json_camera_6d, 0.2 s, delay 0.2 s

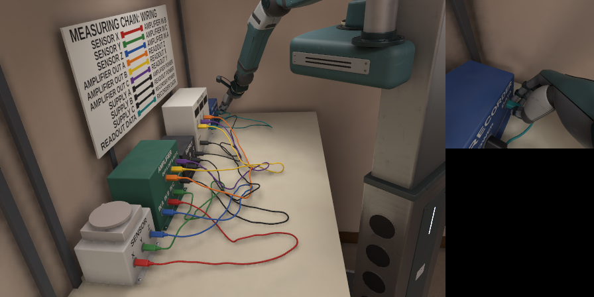R -6 -171 1525, -47 79 39, 18 -35 92, 8, tips 13 33 124, 24 56 125, 5 57 124. Base. Camera 567, -9 -89 -44
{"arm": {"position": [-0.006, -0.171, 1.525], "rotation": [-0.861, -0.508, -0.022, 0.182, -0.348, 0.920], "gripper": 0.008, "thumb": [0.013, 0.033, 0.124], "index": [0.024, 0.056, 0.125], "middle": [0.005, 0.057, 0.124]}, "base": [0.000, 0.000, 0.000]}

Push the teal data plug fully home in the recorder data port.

{"arm": {"position": [-0.014, -0.171, 1.527], "rotation": [-0.860, -0.510, -0.028, 0.177, -0.350, 0.920], "gripper": 0.000, "thumb": [0.021, 0.064, 0.110], "index": [0.021, 0.041, 0.118], "middle": [0.006, 0.044, 0.117]}, "base": [0.000, 0.000, 0.000]}
